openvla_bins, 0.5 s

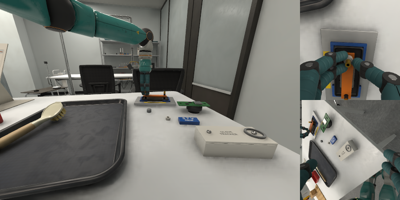R 369 -74 111, -47 60 64, 56 77 -31, 109, tips 0 -64 145, 12 63 146, -12 62 147. L -21 -43 536, 0 96 29, 5 -29 95, 6, tips 0 12 144, 12 -12 146, -12 -11 146. Base. Head 22 17. Camera 922, 0 -96 -29

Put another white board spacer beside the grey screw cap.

128 128 128 128 128 128 222 128 128 128 128 128 128 128 128 128 128 119 126 128 128 128 3 128 128 128 128 128 128 128 128 128 128 128 128 128 128
